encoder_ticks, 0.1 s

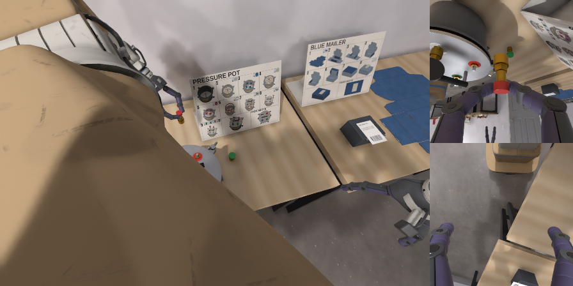R joints 93 5 -97 80 -84 4 75, 399 -93 339, 0 0 -100, 0 100 0, 126, tips 0 -74 146, 0 74 147. L joints 3 103 -76 97 9 40 -49, 192 486 266, 31 -59 -74, 88 48 0, 15, tips 0 16 145, 0 -15 146. Torso joints 721. Base. Head 55 60. Camera 52 59 794, 29 41 -87, 82 -57 0
3102,2105,944,2962,1095,2090,2905,126,0,-74,146,0,74,147,2079,3216,1187,3155,2152,2508,1488,15,0,16,145,0,-15,146,721,0,0,2048,2673,2730

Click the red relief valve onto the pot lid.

3103,2106,944,2962,1095,2090,2905,126,0,-74,146,0,74,147,2030,3189,1357,3170,1928,2519,1319,0,0,-7,133,0,20,126,721,0,0,2048,2673,2730
